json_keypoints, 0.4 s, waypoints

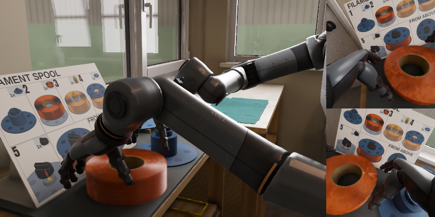R 556 176 82, 3 31 -95, 99 -10 0, 96, tips 17 -13 122, 29 106 123, 6 107 125, -18 107 121. L 554 386 81, 3 -31 -95, -100 -9 0, 96, tips 17 13 122, 29 -106 123, 6 -107 125, -18 -107 121. Camera 212 872 361, 38 -90 -23, -92 -39 -1
{"right": {"points": [552.3, 138.7, 196.6, 497.8, 181.4, 82.7, 613.2, 169.7, 82.2], "thumb": [16.9, -12.7, 121.9], "index": [29.1, 106.0, 123.5], "middle": [5.6, 107.0, 124.6], "ring": [-18.0, 106.8, 121.1]}, "left": {"points": [550.1, 423.4, 194.9, 495.9, 381.0, 80.8, 611.4, 391.9, 80.8], "thumb": [16.8, 12.6, 122.0], "index": [29.1, -106.0, 123.5], "middle": [5.6, -106.9, 124.6], "ring": [-18.0, -107.0, 121.0]}}

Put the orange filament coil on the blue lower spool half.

{"right": {"points": [552.0, 142.3, 165.0, 497.5, 185.1, 51.2, 612.9, 173.5, 50.6], "thumb": [16.8, -12.7, 121.9]}, "left": {"points": [550.3, 417.3, 164.5, 496.2, 375.0, 50.3, 611.7, 385.9, 50.5]}}
